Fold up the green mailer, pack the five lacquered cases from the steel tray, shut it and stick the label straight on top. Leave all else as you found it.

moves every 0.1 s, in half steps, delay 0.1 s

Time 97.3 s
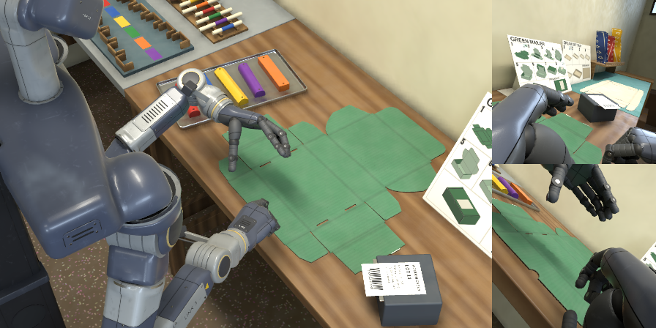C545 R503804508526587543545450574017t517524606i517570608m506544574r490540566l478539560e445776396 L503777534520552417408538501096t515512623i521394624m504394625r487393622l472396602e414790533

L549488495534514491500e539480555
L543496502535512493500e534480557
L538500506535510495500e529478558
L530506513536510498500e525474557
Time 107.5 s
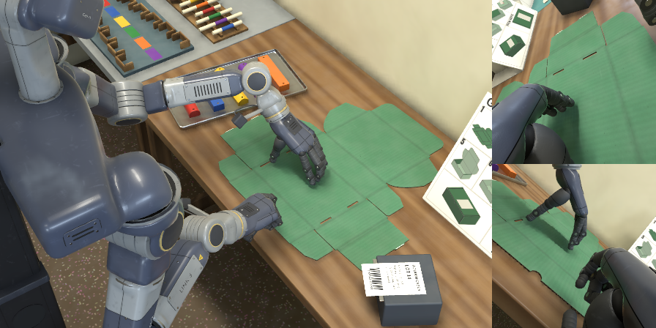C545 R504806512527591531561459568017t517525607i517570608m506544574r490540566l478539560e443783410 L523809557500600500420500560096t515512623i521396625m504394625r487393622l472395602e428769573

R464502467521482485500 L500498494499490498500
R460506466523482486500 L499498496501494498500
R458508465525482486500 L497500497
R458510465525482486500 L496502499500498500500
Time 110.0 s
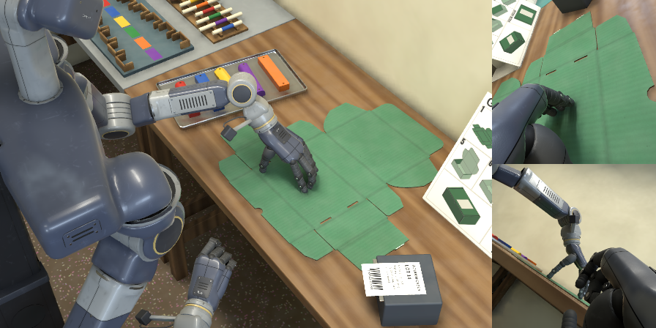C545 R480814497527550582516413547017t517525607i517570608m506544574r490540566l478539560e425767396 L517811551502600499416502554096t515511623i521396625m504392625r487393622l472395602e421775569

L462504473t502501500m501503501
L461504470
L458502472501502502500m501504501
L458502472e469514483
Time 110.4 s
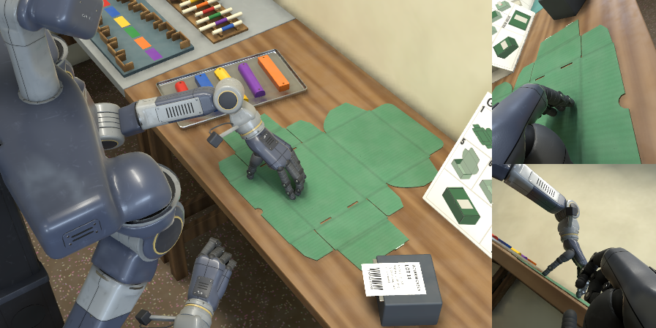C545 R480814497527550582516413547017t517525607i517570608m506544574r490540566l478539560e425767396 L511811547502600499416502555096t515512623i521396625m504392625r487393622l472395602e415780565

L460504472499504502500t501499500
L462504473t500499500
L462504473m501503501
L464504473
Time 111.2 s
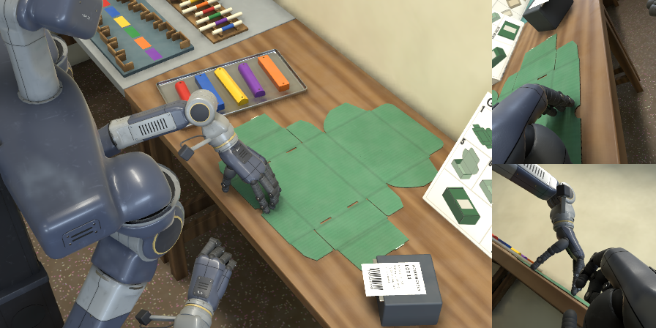C545 R480814497527550582516413547017t517525607i517570608m506544574r490540566l478539560e425767396 L496811537502600499417503556096t516512623i521396625m504393625r487393622l472395602e403787553

L481502486m502504500
L486504492
L490504493
Lm501503501
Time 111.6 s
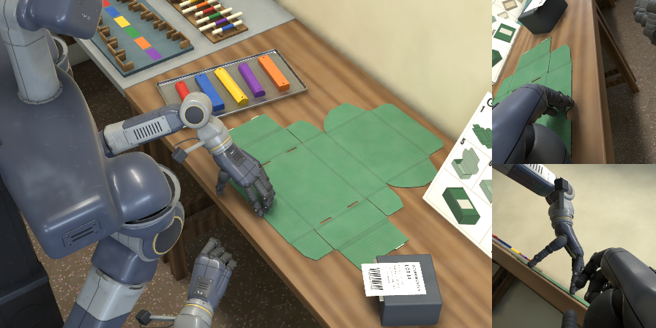C545 R480814497527550582516413547017t517525607i517570608m506544574r490540566l478539560e425767396 L493811534502600499418502557096t515513623i521396625m504394625r487393622l472395602e401788549

hold
hold
hold
hold
hold
hold
hold
hold
hold
Lm501502501
hold
hold
hold
Lm501502501
hold
hold
Lm500501501
hold
hold
hold
hold
hold
hold
hold
hold
Lm501500500
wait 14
Lm501500500
hold
hold
hold
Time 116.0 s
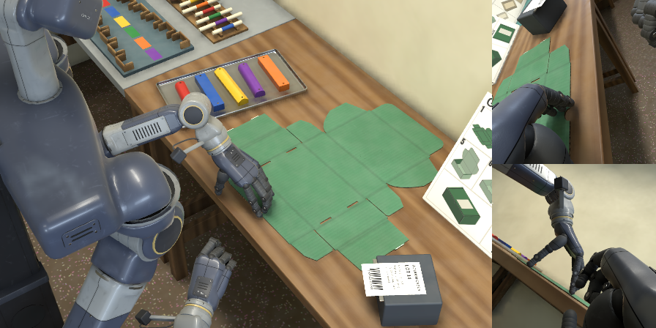C545 R480814497528550582516413547017t517525607i517570608m506544574r490540566l478539560e425767396 L492811534502600499418502557096t515513623i521396625m504393625r487393622l472395602e400788548

hold
hold
Lm501500501
hold
hold
hold
hold
hold
hold
hold
Lm500499500
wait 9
Lm501499500
hold
hold
hold
hold
hold
hold
hold
Lm501500501
Re516500488
Re537498473
Re549496466
R501500498e553496467
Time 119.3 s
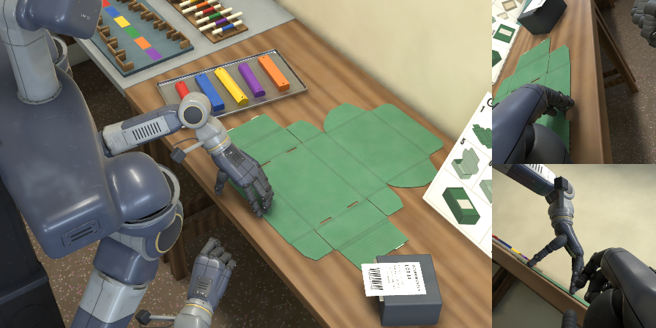C545 R480814497527550582516413547017t517525607i517570608m506544574r490540566l478539560e429767393 L492811534502600499418502557096t515513623i521396625m504394626r487393622l472395602e400788548

Re554498472
Re555498476
Re556496478
Re557496483
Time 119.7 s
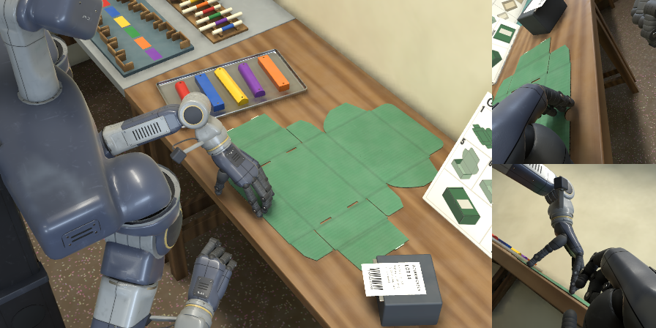C545 R480814497527550582516413547017t517525607i517570608m506544574r490540566l478539560e440766386 L492810534502600499418502557096t515513623i521396625m504394626r487393622l472395602e400788548

Re558496485
R498498499e555494489 L498502499
R502490499496502501500e529488487 L497494503m500499499
R507480498491504504500e500480484 L498482508
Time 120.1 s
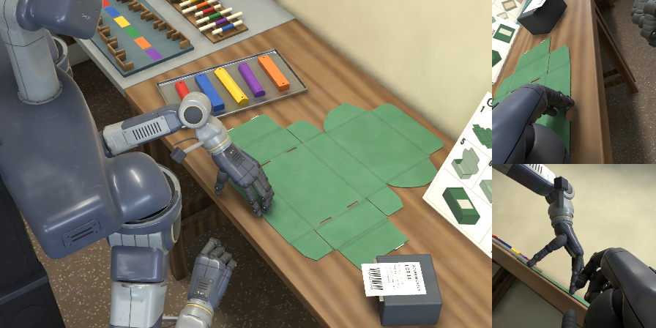C545 R480814497527550582516413547017t517525607i517570608m506544574r490540566l478539560e453765383 L492810534502600499418502557096t515513623i521396625m504394626r487393622l472395602e400788548

R513466497484506506500 L500468515
R517458499479508507500 L500462521500498500500
R525458499477510508500 L502468530500490500500m500501500
R532464499474510509500 L502480536501480502500
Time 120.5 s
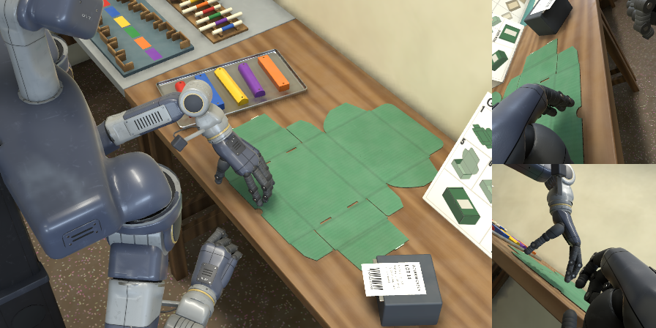C545 R484807496528562573523421558017t517525607i517570608m506544574r490540566l478539560e451759378 L492804538501600499417501556096t515513623i521396625m504393625r487393622l472395602e403786554

R539472501474512511500 L503486540501476502500
R547482503476512512500 L506488545501474502500
R554486507478512512500 L506490552501474502500
R562488509478512512500 L506490554501474504500
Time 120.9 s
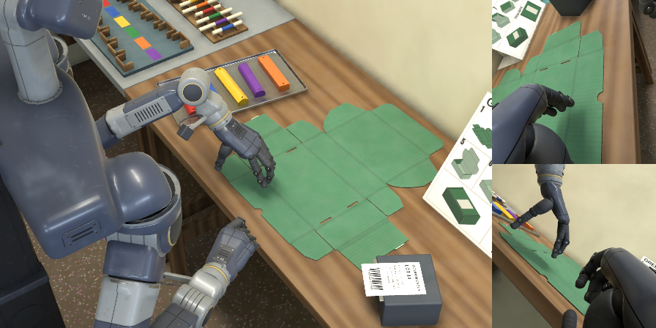C545 R492803496528575560533434568017t517525607i517570608m506544574r490540566l478539560e444758379 L494801546499600500409499542096t515513623i521396625m504394625r487393622l472395602e404785556

R570488511478512512500 L505492555501474504500e504490524
R575490515478512512500 L507494556501474502500e502490521
R579492516478514512500 L507494556501474502500e505490518
R581494516476514512500 L508494554501474502500e507490519
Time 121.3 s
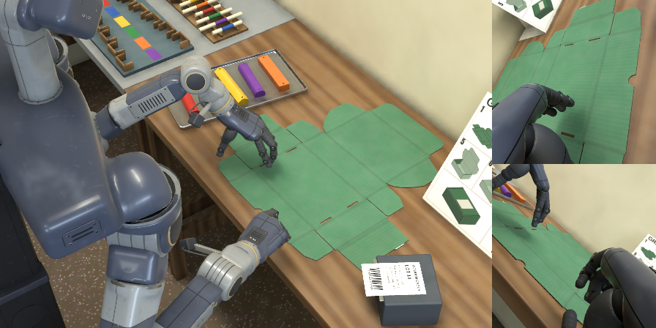C545 R510801498524588542547452574017t517525607i517570608m506544574r490540566l478539560e445770389 L496799560496600500402496521096t515513623i521396625m504394625r487393622l472395602e405783561

R580494518476512512500 L508494552501474502500
R579494520476512512500 L507496550501474502500
R575496521478512512500 L507498548501474502500
R571498522482512514500 L508498546501474502500
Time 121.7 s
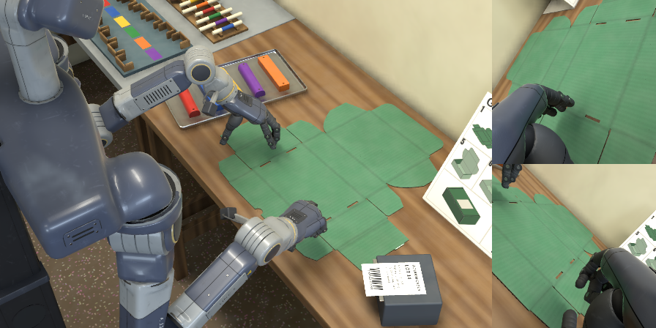C545 R528800502518595524558470576017t517525607i517570608m506544574r490540566l478539560e452787414 L498799572494600500400494501096t515513623i521396625m504394625r487393622l472395602e407781565

R576502526484510512500e523510691 L508498546501474502500
R582502527484508512500e541486680 L510500546499474502500
R587502529486508513500e558466656 L512502547499474504500
R589506531486508513500 L514502547499474504500
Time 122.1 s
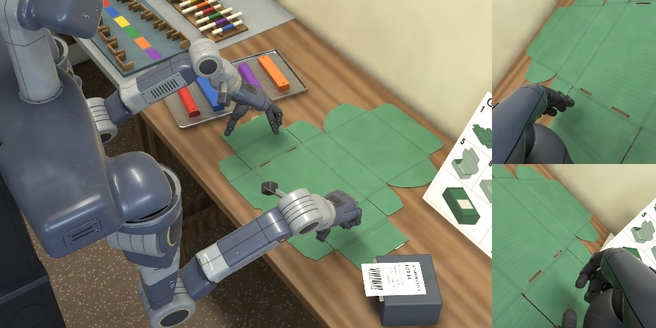C545 R542801506510599513565484575017t517525607i517570608m506544574r490540566l478539560e459790454 L500799581492600498402492484096t515513623i521396625m504394625r487393622l472395602e409779568

R589508531487508511500 L514504546499474502500
R585508530487508511500 L513504543499474502500
R577510528487510511500 L510506538501474502500
R568514525487510509500 L509510534501474502500
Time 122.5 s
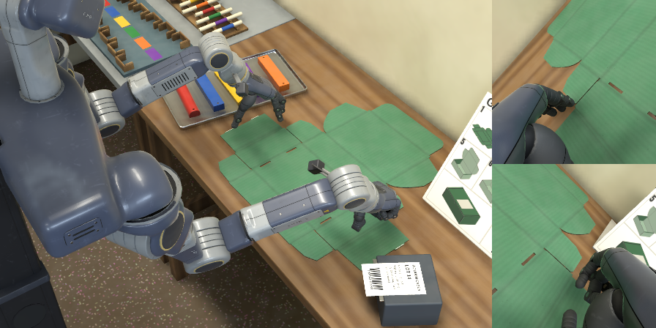C545 R564803513498600501570501571017t517525607i517570608m506544574r490540566l478539560e475779477 L504800592490599495408488462096t515513623i521396625m504394625r487393622l472395602e413776571

R555518520487508509500 L507512525499474502500
R541520516487508509500 L505512518499476502500
R524522511490508507500 L504516509499482502500
R509524505492506506500 L499520504499488502500
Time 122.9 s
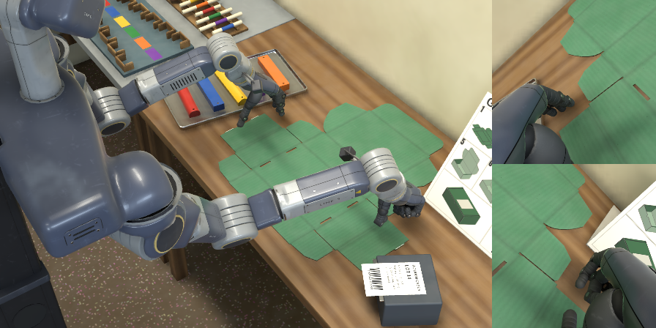C545 R574807516490599492573513567017t517525607i517570608m506544574r490540566l478539560e489769483 L505803597489599492416487447096t515513623i521396625m504394625r487393622l472395602e416775572

R502528501 L498524499
R499528498 L497526497
R497520497 L497518497
R495508495 L497508497
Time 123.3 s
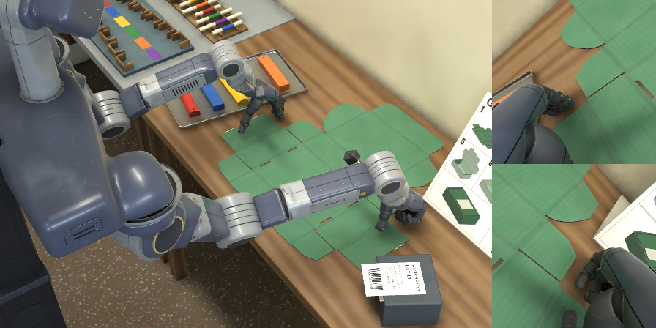C545 R575814517486598489575518564017t517525607i517570608m506544574r490540566l478539560e491768483 L505809598489599491419486443096t515513623i521396625m504394625r487393622l472395602e416776570

R497502497 L497500497
L497500497
Lm500500501
hold
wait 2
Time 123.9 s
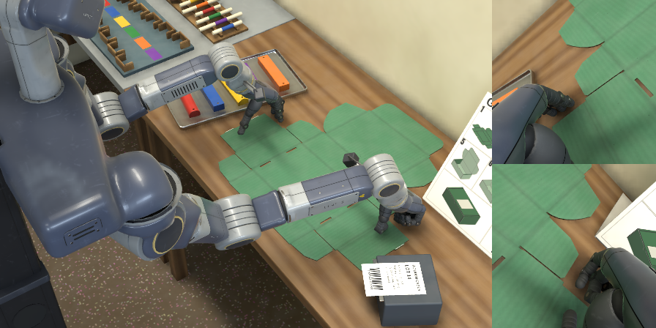C545 R575814516487599489575517564017t517525607i517570608m506544574r490540566l478539560e490769482 L505809598489599492419486443096t515513623i521396625m504394625r487393622l472395602e416776569

Lm499500500
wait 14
Lm500500501
hold
hold
hold
hold
hold
hold
Lm500500499
hold
hold
Lm499500500
hold
hold
hold
hold
Lm500501501
hold
hold
hold
hold
hold
hold
hold
hold
hold
hold
hold
hold
hold
R497500497 L497502497
L495502496m499500500
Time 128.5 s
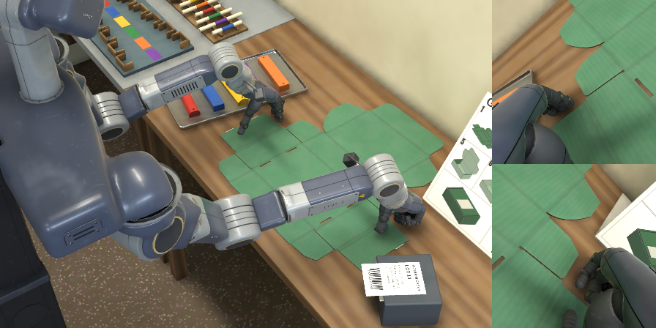C545 R575814516487599489575517564017t517525607i517570608m506544574r490540566l478539560e490769482 L505809598489599492419486443096t515513623i521396625m504394625r487393622l472395602e416776569

hold
R498500499 L497502497
hold
Lm500502500
Lm500502500
Lm500503501
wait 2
Lm500503501
hold
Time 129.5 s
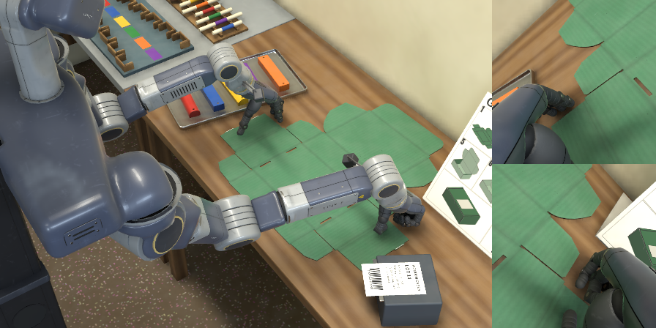C545 R575815516487599489575517564017t517525607i517570608m506544574r490540566l478539560e490769482 L505809598489599492419487443096t515513623i521396625m504393625r487393622l472395602e415777569

Lm500504501
hold
hold
hold
hold
Lm500504501
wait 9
R493498494 L493502494
R490498493 L490502491
R490500493 L490502491m500503500
R491500493 L491502493
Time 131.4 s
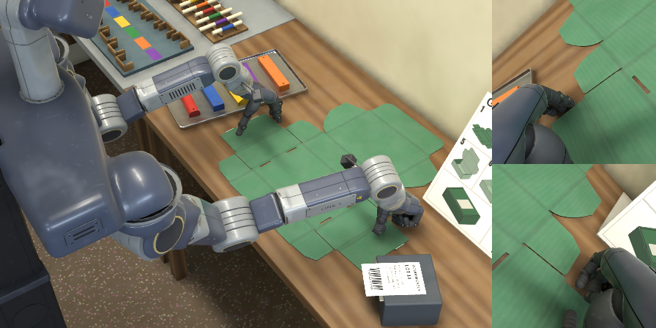C545 R573815516487599489575517564017t517525607i517570608m506544574r490540566l478539560e489770482 L504809597489599492419487443096t515513623i521396625m504394626r487393622l472395602e415777568

R488500490e491502504 L490502493
R485498487 L486502490i500498499
R480498484 L482502484e487506496
R476498481 L476500481
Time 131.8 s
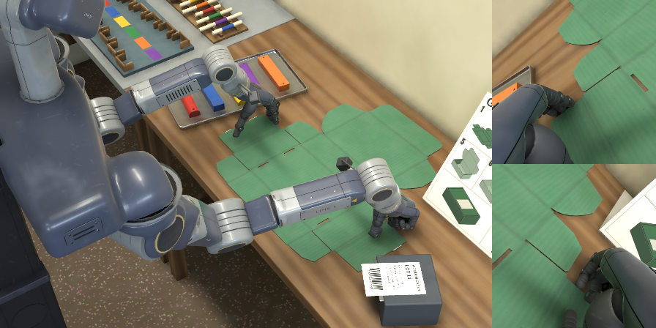C545 R571815514487599489575517564017t517525607i517570608m506544574r490540566l478539560e486771482 L502809596489599492419487443096t515513623i521396625m504395625r487393622l472395602e413778567

R471500477500502500500 L472500480m500501501
R467500476 L469502477i499496499
R466500474 L467500476499502502500
R464500473 L465500476
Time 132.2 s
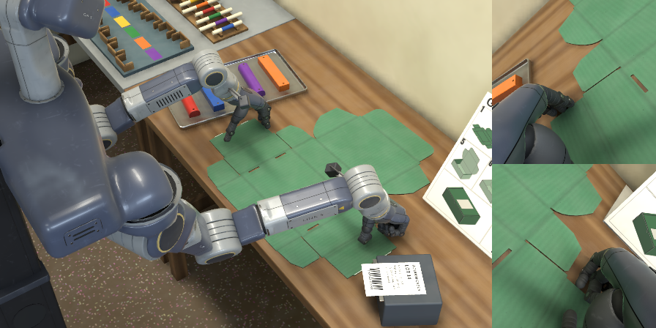C545 R564815509487599489575517564017t517525607i517570608m506544574r490540566l478539560e481776479 L496809591489599492419487443096t515513623i521395624m504393625r487393622l472395602e409781564

R463500471499502502500 L464500473
R461500470 L463500471500502500500i501501500
R459498470500502500500 L463500471
R459498470 L464500473499502502500
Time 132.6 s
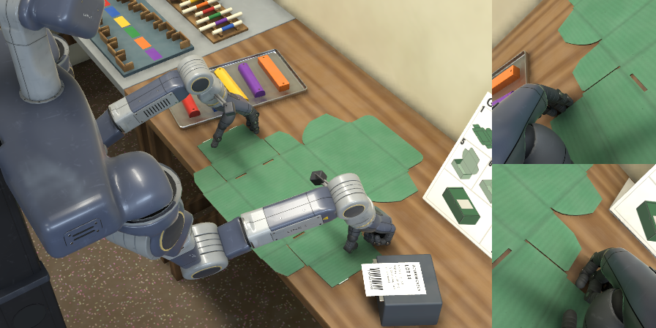C545 R556815503487599489576517563017t517525607i517570608m506544574r490540566l478539560e474780475 L488809586489599493418487444096t515513623i521394624m504394626r487393622l472395602e404785556

R461500470 L466500474
R462500473 L465500476
R466498474499502502500 L467500476m501501499
R468498474e477510477 L469502477
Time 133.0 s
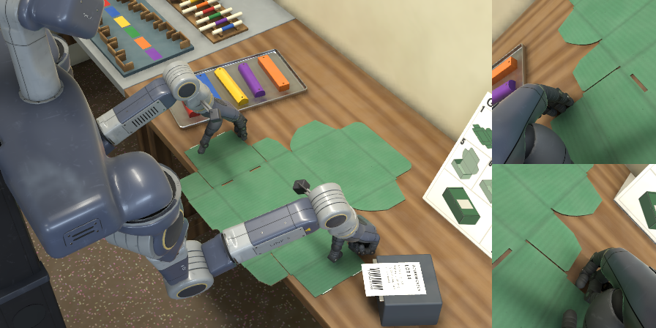C545 R548814497487599490576517562017t517525607i517570608m506544574r490540566l478539560e467785467 L481809581489599493418487445096t515513623i521394624m504394626r487393622l472395602e400788547

R471500477e479508478 L472502480499502502500
R474500480500500500500e482510476 L476500483m500500501
R478500483 L480500484
R483498487 L483500487
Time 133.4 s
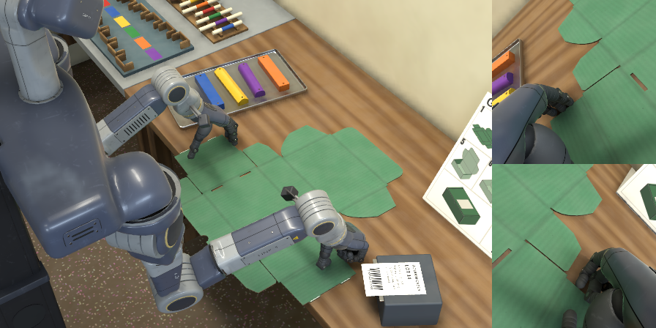C545 R542815493487599489577517562017t517525607i517570608m506544574r490540566l478539560e462788462 L475809577488599493417486446096t515513623i521394624m505393625r487393622l472395602e398790537

R488498490 L488500492
R491500493 L493502496
L495502496
Lm499503500
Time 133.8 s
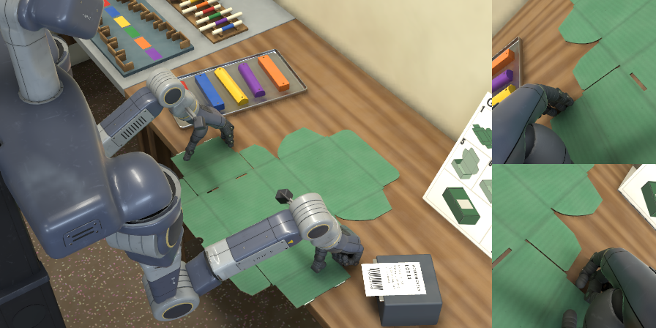C545 R540814491487599489577517562017t517525607i517570608m506544574r490540566l478539560e460789458 L473809576488599493417486446096t515513623i521394624m504392625r487393622l472395602e397791533

hold
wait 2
Lm500503501
R498500499500502500500
hold
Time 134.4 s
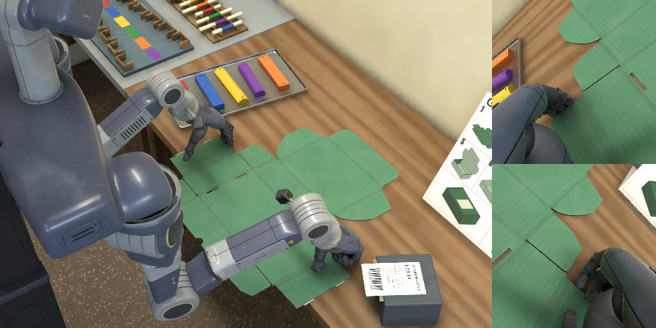C545 R540815491486598489577517562017t517525607i517570608m506544574r490540566l478539560e460789458 L473809575488599493417486446096t515513623i521394624m504393625r487393622l472395602e397791532

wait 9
Lm500504501
hold
hold
hold
Lm500503501
hold
hold
hold
hold
hold
hold
hold
Lm500502501
hold
hold
hold
hold
hold
R499494498 L500496500
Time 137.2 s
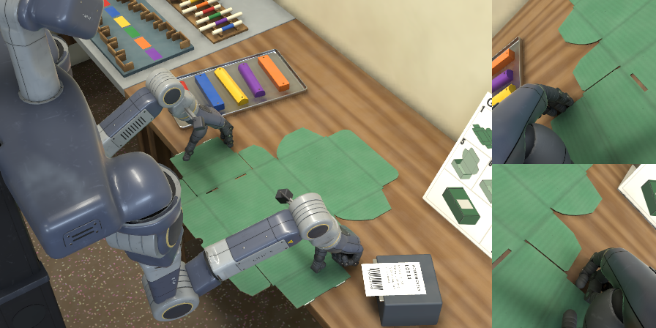C545 R540815491486598489577517561017t517525607i517570608m506544574r490540566l478539560e460789458 L473809576488599493417486446096t515513623i521394624m504394626r487393622l472395602e397791532

R499490498 L502490501
R498484499 L502482501m500501500
R498484499 L500478500m500499499
R498488499 L500484500m500498499
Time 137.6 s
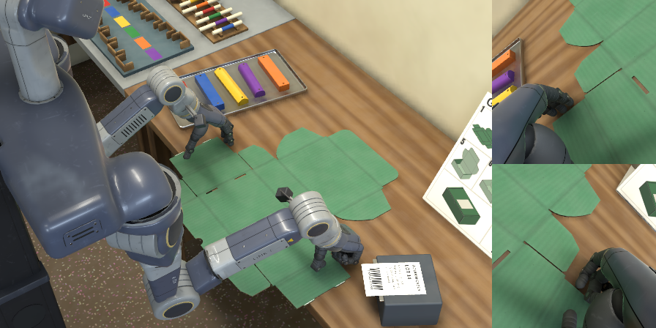C545 R540813491486598489577517561017t517525607i517570608m506544574r490540566l478539560e461789459 L474807576488599493417486446096t515513623i521394624m504396626r487393622l472395602e397791535

hold
hold
hold
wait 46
Le508502488
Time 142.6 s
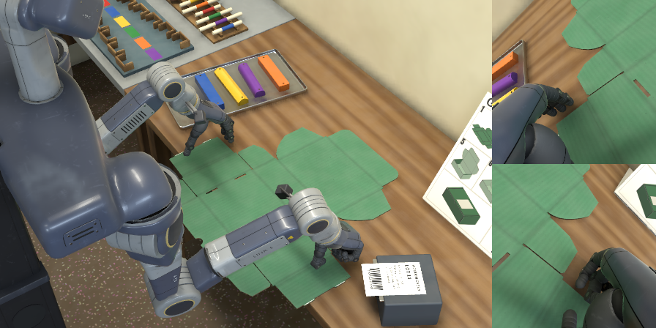C545 R539811491486598489577517561017t517525607i517570608m506544574r490540566l478539560e461788460 L474805576488599492417486446096t515513623i521394624m504394625r487393622l472395602e398790538

hold
Lt500495501i500503501m500502500r500501500l500501501e508502486
R503494505502496499500 L500498494501504498500t500485502i500516502m500510500r500510500l500507504
R509488513504494495500 L502496484501508498500t500483501i500517501m500512500r500511500l500509505
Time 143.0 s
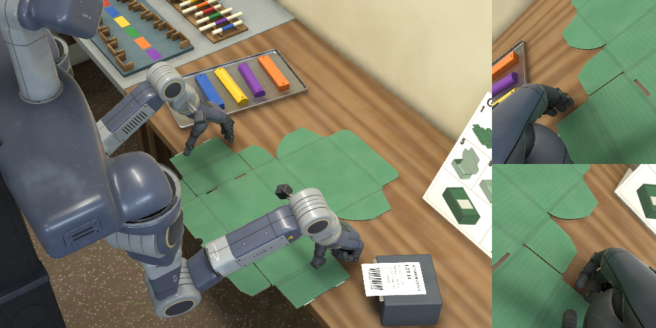C545 R539811491486598489577517561017t517525607i517570608m506544574r490540566l478539560e461788459 L474805576488599492417486445096t515512623i521395624m504394625r487394622l472396602e399791535

R516480523507490491500 L504492478501510496500t500486500i500514500m500512500r500511500l500508504
R524472532511486491500 L507490469501516496500t500489500i500511500m500512500r500511500l500509504
R529470537512484489500 L508490463501520496500t500487500i500513500m500512500r500511500l500510503
R535474539515482485500 L510490457502522494500t500492500i500512500m500512500r500511500l500511502
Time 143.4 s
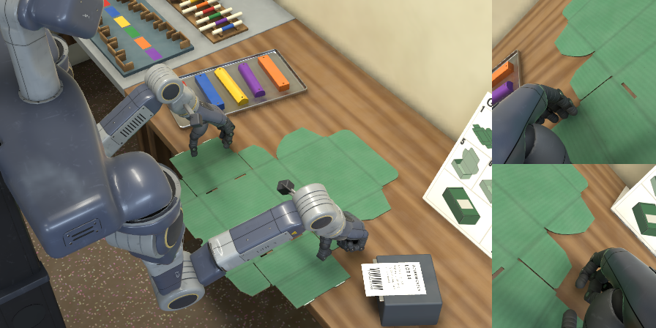C545 R543808495491599492574512566017t517525607i517570608m506544574r490540566l478539560e464787463 L475804572490599494414488451070t515494624i521412625m504407625r488406622l472405607e399791532

R540484536516480486500 L509492455504522495500t500495500i500505500m500512500r500511500l500512500
R544492529515478490500 L509496453504522495500t500497500i500503500m500505500r500510500l500509500
R544496527517478490500 L509498453502522494500m500505500r500505500l500504500
R544498527519478491500e533484524 L509498453502522494500t500497500r500503500l500502500
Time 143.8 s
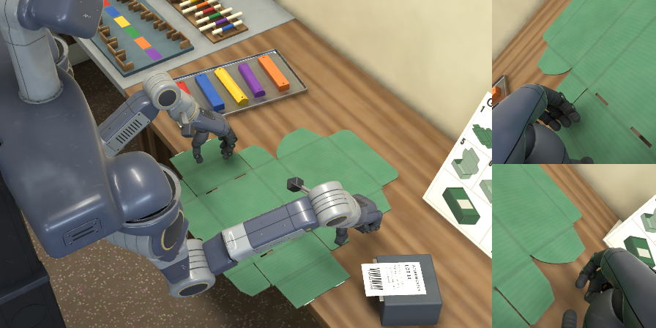C545 R553804505501600503562497578017t517525607i517570608m506544574r490540566l478539560e469784469 L477802562493600497406492468046t515485624i521424625m504423625r488422622l472421609e398791527

R542500527519478491500e537482525 L508500448501522496500t500499500m500501500
R542500527517478490500 L508502444501522496500t501489498i500506499m500503499
R542500527517478490500 L507504440500522494500t500499500i500501500m500501500
R544498527519478491500 L505506437500522494500i500499500
